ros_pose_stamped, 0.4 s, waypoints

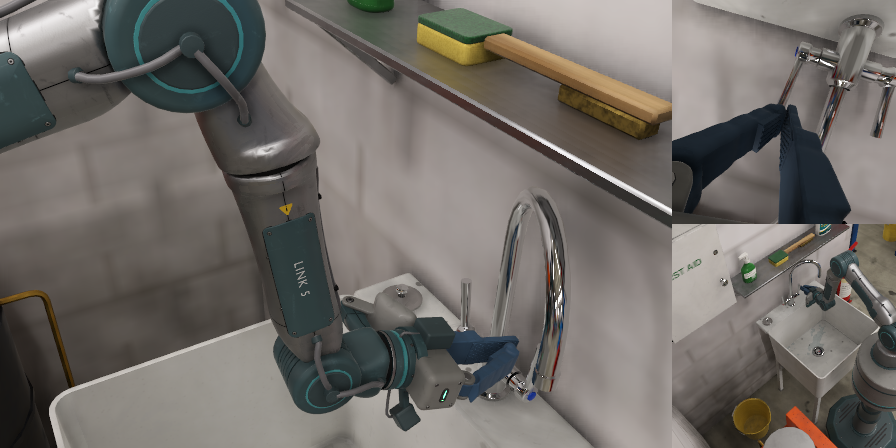R 750 -114 1000, 96 -12 -26, 13 99 0, 1. Camera 281 -552 1576, 40 74 -54, 88 -48 0
pose: {position: {x: 0.7497, y: -0.1138, z: 1.0005}, orientation: {x: 0.053, y: 0.793, z: -0.038, w: 0.606}}
gripper: {position: 0.0007}

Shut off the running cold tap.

pose: {position: {x: 0.6757, y: -0.0953, z: 1.0205}, orientation: {x: 0.052, y: 0.791, z: -0.040, w: 0.609}}
gripper: {position: 0.0807}
